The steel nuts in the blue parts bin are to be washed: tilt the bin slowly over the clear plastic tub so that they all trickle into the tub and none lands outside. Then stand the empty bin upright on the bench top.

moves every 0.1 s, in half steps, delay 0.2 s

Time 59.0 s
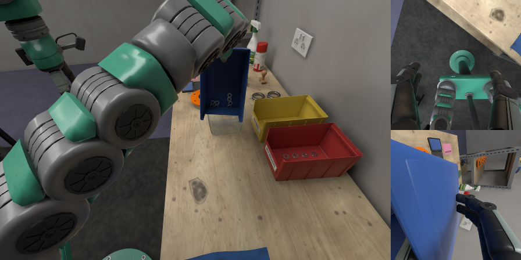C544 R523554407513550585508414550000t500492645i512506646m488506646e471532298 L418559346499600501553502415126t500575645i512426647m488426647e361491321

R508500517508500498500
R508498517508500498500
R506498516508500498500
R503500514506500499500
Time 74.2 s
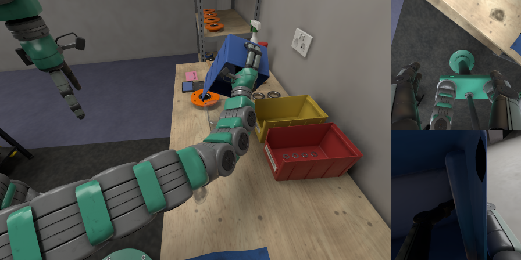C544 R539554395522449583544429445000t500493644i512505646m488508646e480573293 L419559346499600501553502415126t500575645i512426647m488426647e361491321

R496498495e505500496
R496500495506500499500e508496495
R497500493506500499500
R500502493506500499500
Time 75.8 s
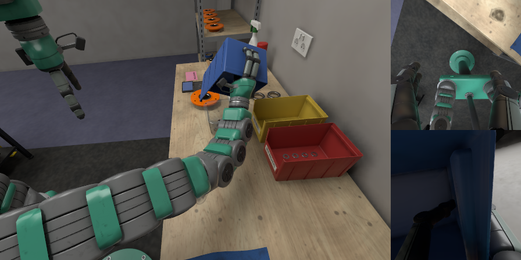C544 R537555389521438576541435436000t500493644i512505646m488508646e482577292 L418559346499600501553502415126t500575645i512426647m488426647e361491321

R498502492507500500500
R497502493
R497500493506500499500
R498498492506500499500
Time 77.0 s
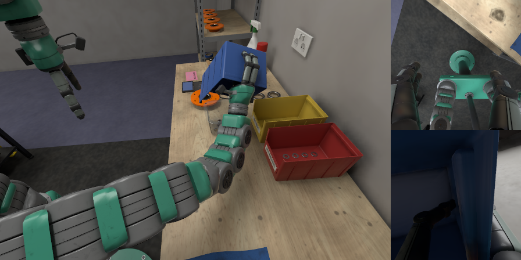C544 R536556386520433572540439432000t500493644i512505646m488507646e483580291 L418559346499600501553502415126t500575645i512426647m488426647e361491321

R500498500502500501500
hold
R500498500
Ri500479488
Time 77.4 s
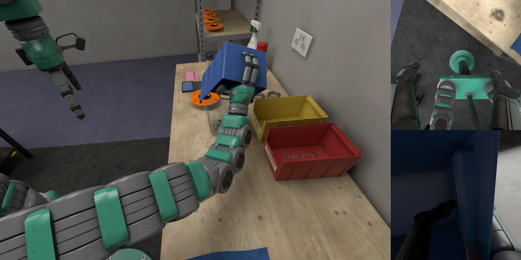C544 R536556385520433571540439431000t500493644i512506646m488507646e483580291 L418559346499600501553502415126t500575645i512426647m488426647e361491321

R500496500499500502500
R500494500496500500500
R498494499492500497500
R496494500491500496500
R494492498489500498500
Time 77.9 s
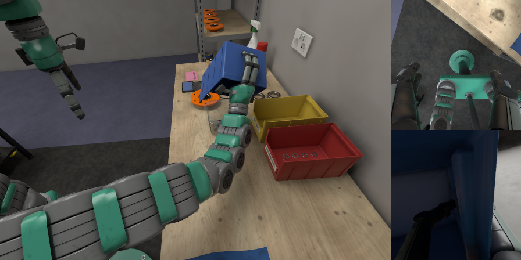C544 R536556385519434573539437433000t500493644i512506646m488507646e483578289 L419559346499600501553502415126t500575645i512426647m488426647e361491321

R494492498485500497500
R495492497483502496500
R492488497481502497500
R492486497477500495500
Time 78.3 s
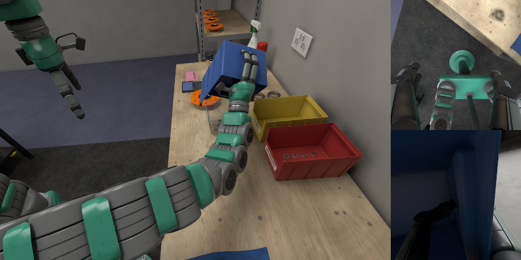C544 R535555385518442580536429440000t500493644i512505646m488507646e484573283 L419559346499600501553502415126t500575645i512426647m488426647e361491321

R492488497475500494500
R491486496475500494500
R491484496474500495500
R489486495474500495500
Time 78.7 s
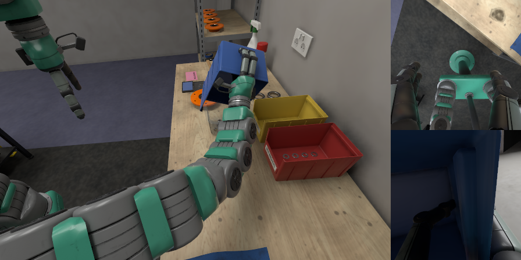C544 R533553385516456588533418453000t500493644i512506646m488507646e485563276 L418559346499600501553502415126t500575645i512426647m488426647e361491321

R489492495474500495500
R489490495475500494500
R489490495475500494500
R488490497475500494500
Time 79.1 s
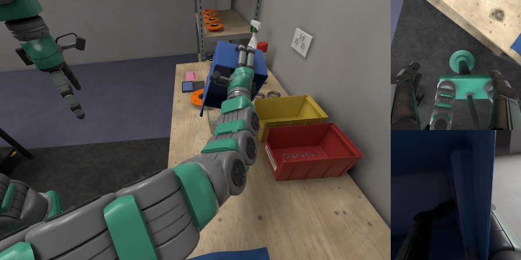C544 R530551384515472595529410468000t500493644i512506646m488507646e483552269 L418559346499600501553502415126t500575645i512426647m488426647e361491321

R489492495473502494500
R489494495473502494500
R487492494473500494500
R489494495474500495500
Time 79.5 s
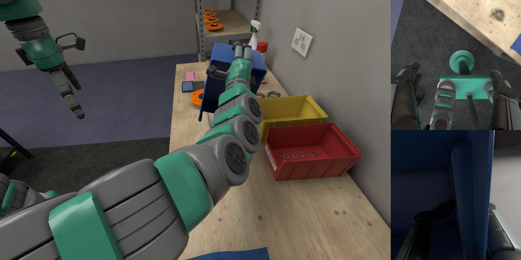C544 R528550383515489598524404485000t500493644i512506646m488507646e479541266 L418559346499600501553502415126t500575645i512426647m488426647e361491321

R488494492474498495500t500526485i500478487
R485498493474498495500
R487500491473498494500
R487500491473498494500
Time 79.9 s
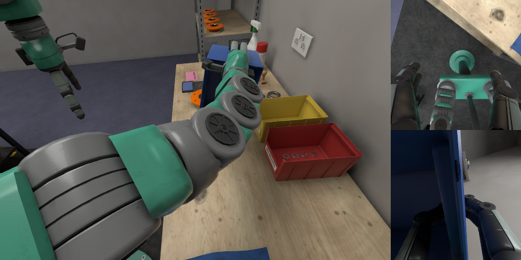C544 R526550382514504599520402501000t500492645i512506646m488506645e474530267 L419559346499600501553502415126t500575645i512426647m488426647e361491321

R488502490473498497500t500528483m500472481
R488504490473498497500
R488506490473498497500
R488506490473498497500
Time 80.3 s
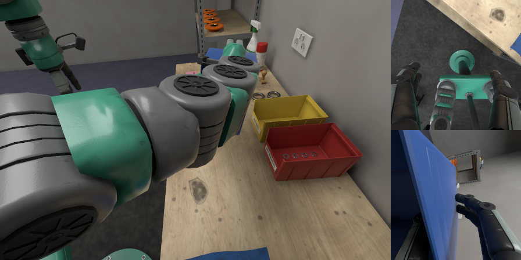C544 R523551380513524596516404522000t500492645i512505646m488505645e467522269 L418559346499600501553502415126t500575645i512426647m488426647e361491321

R486506489473498497500
R484506487475496498500
R485510486475496498500t500529482m500473482
R488514485474496500500
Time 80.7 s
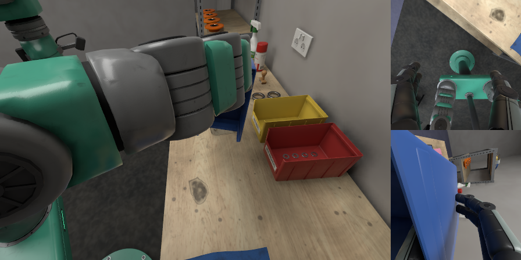C544 R520553378512542590513409540000t500491645i512505646m488505644e462518273 L418559346499600501553502415126t500575645i512426647m488426647e361491321

R485514486474494500500
R486514484474494500500
R486518484476494501500m500474484
R486516484476494501500
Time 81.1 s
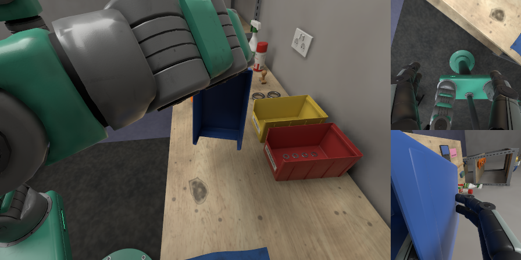C544 R517556375511555583511417554000t500491645i512505646m488505644e460517275 L418559346499600501553502415126t500575645i512426647m488426647e361491320

R486520484474494500500
R488524482473494502500
R486526481475494503500
R487530480475494503500
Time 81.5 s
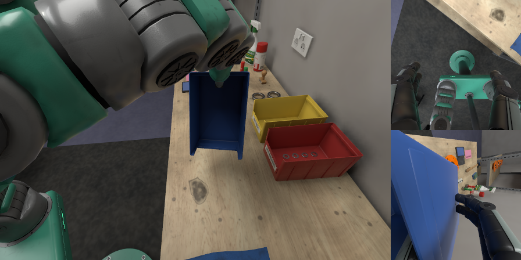C544 R514562371507571570509430570000t500492645i512505646m488505645e460517278 L418559346499600501553502415126t500575645i512426647m488426647e361491321

R485526479476492501500
R484526480476492501500
R482530479473494502500
R481530481473494502500
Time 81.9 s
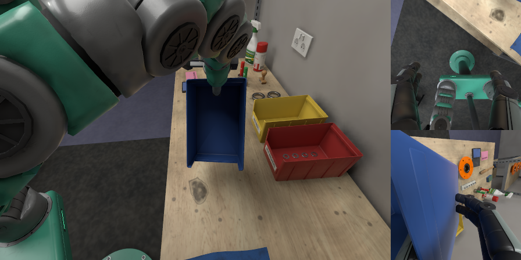C544 R511567367505581559506441580000t500492645i512506646m488505645e462519280 L418559346499600501553502415126t500575645i512426647m488426647e361491321

R481530481475494503500
R485534479475494503500
R482536479475494503500e520526517
R482538479476494501500
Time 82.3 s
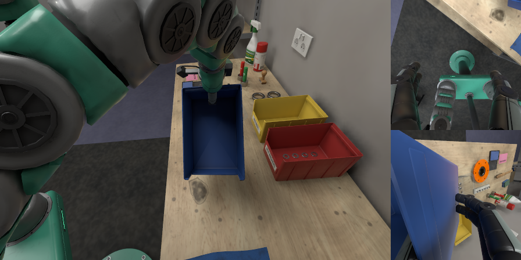C544 R508575362502590544503456590000t500492645i512506646m488505645e463521283 L418559346499600501553502415126t500575645i512426647m488426647e361491321

R482540476476494501500t500530481m500475484
R481538478476494501500
R485536479476494501500
R484538480476494501500
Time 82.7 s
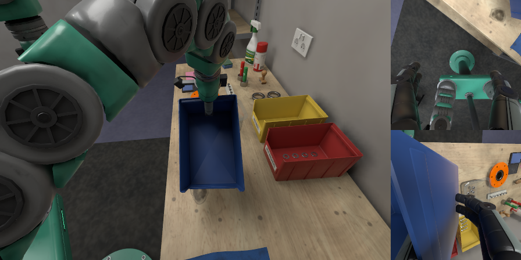C544 R504584357500596529499471596000t500492645i512506646m488505645e463525287 L418559346499600501553502415126t500575645i512426647m488426647e361491321

R484542480476494501500e495518530
R481544481478496500500
R481544481479496499500
R484544480479496499500
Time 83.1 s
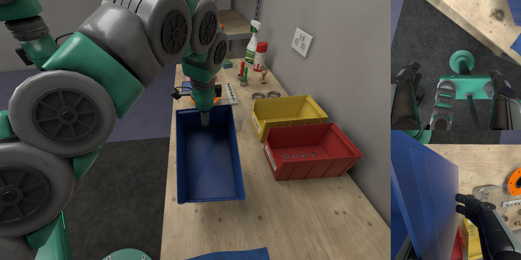C544 R500593352499599513495487599000t500492645i512506646m488505645e462527291 L418559346499600501553502415126t500575645i512426647m488426647e361491321

R486546481479496499500i500477487m500476486
R486546481479496499500
R488546482481494500500
R489546484482494498500
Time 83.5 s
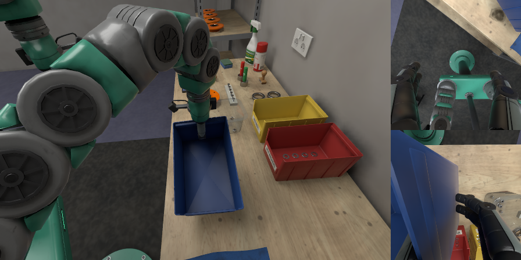C544 R497603348500600500493500600000t500492645i512506646m488505645e458531295 L418559346499600501553502415126t500575645i512426647m488426647e361491321

R491544485482496498500
R487544487482496498500
R489544488482496498500
R492542490485496497500e492524528
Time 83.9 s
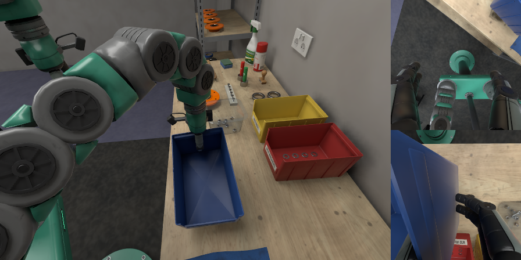C544 R495612344501600490490510599000t500492645i512506646m488505645e456536299 L419559346499600501553502415126t500575645i512426647m488426647e361491321

R494538491487498499500e493520526
R494532491487498499500e496522524
R495526492488498500500e501524520
R496522495491498499500
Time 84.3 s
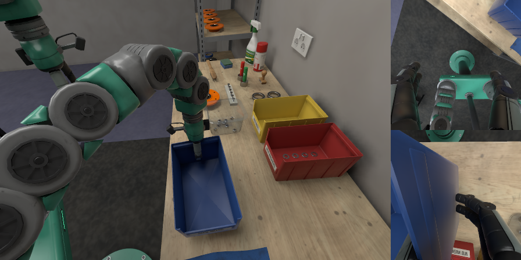C544 R494621342503598482488519597000t500492645i512506646m488505645e454540304 L419559346499600501553502415126t500575645i512426647m488426647e361491321

R497518498491498499500
R498512499491498499500
R499506502
R498502499494500498500
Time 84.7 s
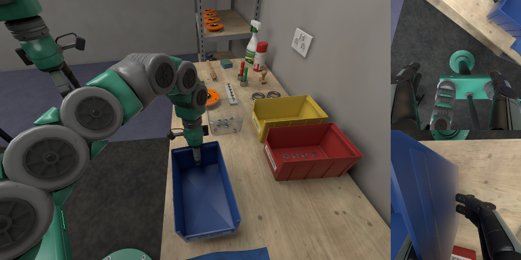C544 R493626341504597476486525596000t500492645i512506646m488505645e454543306 L418559346499600501553502415126t500575645i512426647m488426647e361491321

hold
hold
hold
hold
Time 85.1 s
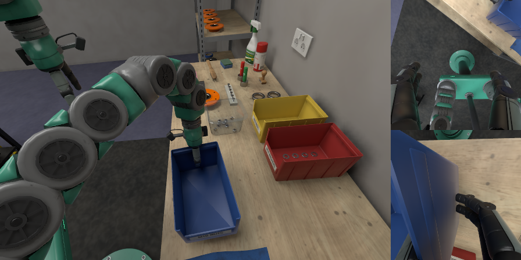C544 R493626341504597474486526595000t500492645i512506646m488505645e454544307 L418559346499600501553502415126t500575645i512426647m488426647e361491321

R503502499
R503506499497500501500
R501510498498500503500t500530480i500477486m500477487
R500512500
R502514501498500503500
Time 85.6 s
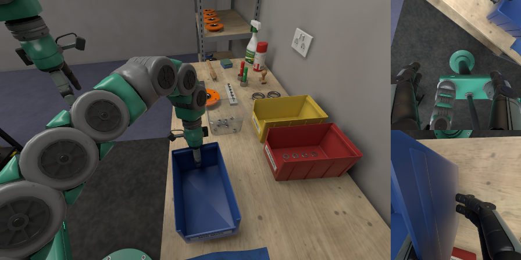C544 R493627341504596474486526595000t500492645i512506646m488505645e455545307 L418559346499600501553502415126t500575645i512426647m488426647e361491321

R502516501
R503518499498500503500
R500518500
R500516500498500503500
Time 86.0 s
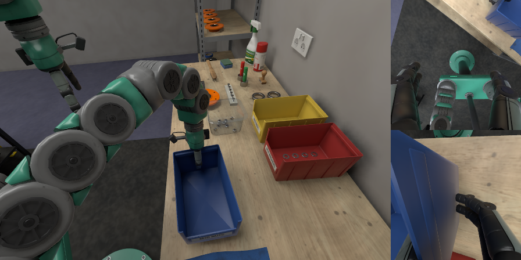C544 R494631341501597474485526595000t500492645i512506646m488506645e457547307 L418559346499600501553502415126t500575645i512426647m488426647e361491321

R500514500
R503512499
R500508500
R500504500
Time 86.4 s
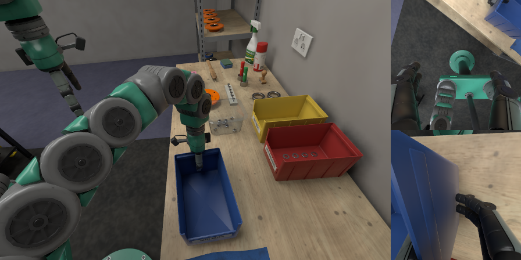C544 R494635341499597474485525596000t500492645i512506646m488506645e459549307 L418559346499600501553502415126t500575645i512426647m488426647e361491321

hold
hold
hold
R500500500
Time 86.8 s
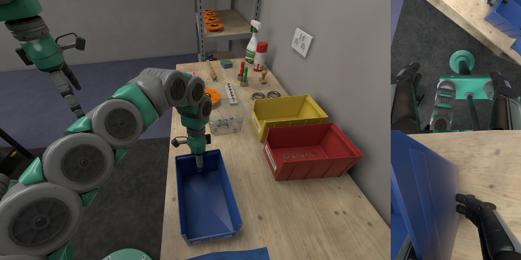C544 R494635341499597474485525596000t500492645i512506646m488506645e459549308 L418559346499600501553502415126t500575645i512426647m488426647e361491321

R500502500
R500502500
hold
hold
R498502499500500500500t500524485i500482490m500483491
